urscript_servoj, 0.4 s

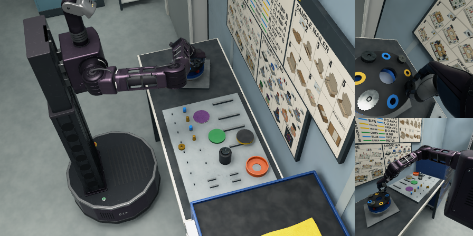R joints 94 22 -109 99 -125 55 -108, 539 28 121, 0 0 -100, 93 36 0, 9, tips 13 25 104, 14 54 105, 6 38 52, -9 36 46, -18 35 43. Torso joints 590. Base. Camera 129 -1400 1577, 12 61 -78, 96 -28 -7
servoj([1.6461, 0.3890, -1.9020, 1.7325, -2.1890, 0.9573, -1.8872])
rq_move(228)
set_thumb([0.013, 0.025, 0.104])
set_index([0.014, 0.054, 0.105])
set_middle([0.006, 0.038, 0.052])
set_ring([-0.009, 0.036, 0.046])
set_little([-0.018, 0.035, 0.043])
set_torso([0.590])
set_base([0.000, 0.000, 0.0000])

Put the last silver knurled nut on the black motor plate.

servoj([1.7352, 0.1688, -2.0198, 1.6505, -2.0916, 1.3073, -1.2001])
rq_move(255)
set_thumb([0.014, 0.034, 0.102])
set_index([0.015, 0.046, 0.103])
set_middle([0.006, 0.037, 0.053])
set_base([0.000, 0.000, -0.0001])
